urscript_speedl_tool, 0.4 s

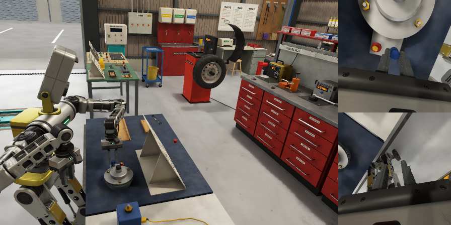R -358 655 758, 0 100 0, -39 0 -92, 29. L -263 817 1119, 9 96 -26, -95 0 -31, 21. Base. Camera 886, 3 41 91, 100 -6 0

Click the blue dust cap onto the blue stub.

speedl(in_tool([0.000, 0.000, 0.000, 0.00, 0.00, 0.00]), a=5) # right
rq_move(187) # right
speedl(in_tool([-0.001, 0.002, 0.013, 0.00, 0.00, 0.00]), a=5) # left
rq_move(254) # left
set_base([0.000, 0.000, 0.000])
